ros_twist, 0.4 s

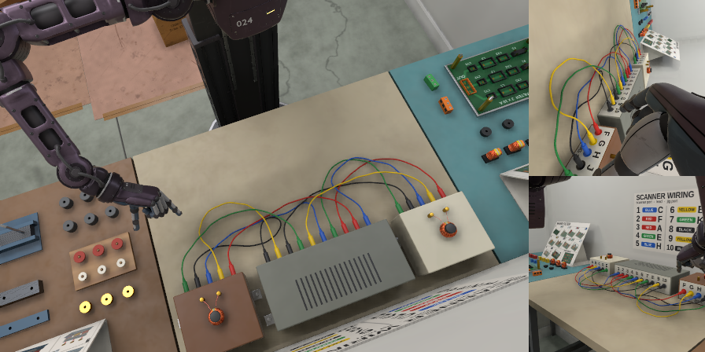R 393 -383 162, 61 -6 -79, 9 100 -1, 60, tips 13 -10 103, 13 89 104, 6 37 62, -9 34 56, -18 33 50. Base. Camera 696 -214 965, -34 11 -93, 42 91 -5

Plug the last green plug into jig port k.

twist: {linear: {x: -0.081, y: 0.013, z: 0.070}, angular: {x: 0.00, y: 0.00, z: 0.00}}
gripper: {position: 0.060}
thumb: {thumb_x: 0.000, thumb_y: 0.000, thumb_z: 0.000}
index: {index_x: 0.000, index_y: 0.000, index_z: 0.000}
middle: {middle_x: 0.000, middle_y: 0.000, middle_z: 0.000}
ring: {ring_x: 0.000, ring_y: 0.000, ring_z: 0.000}
little: {little_x: 0.000, little_y: 0.000, little_z: 0.000}
cmd_vel: {linear: {x: 0.000, y: 0.000}, angular: {z: 0.000}}
